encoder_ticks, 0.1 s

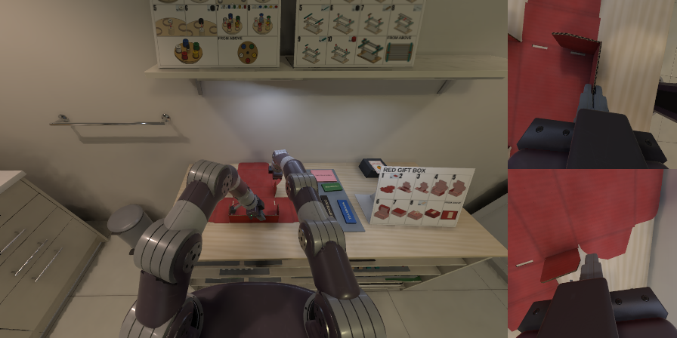R joints -6 78 -3 40 -3 47 -81, 702 -130 77, 31 -1 -95, 95 -2 31, 0. L joints -19 38 30 84 52 30 -118, 453 -43 65, 0 -42 -91, -100 2 -1, 6. Torso joints 696. Base. Camera 24 -1 797, 72 0 -69, -1 -100 0
1979,2940,2017,2505,2014,2577,1128,0,1828,2483,2390,3000,2641,2389,703,6,696,0,0,2048

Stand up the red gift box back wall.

1979,2942,2017,2503,2013,2575,1128,0,1829,2498,2394,2988,2650,2391,692,0,696,0,0,2048
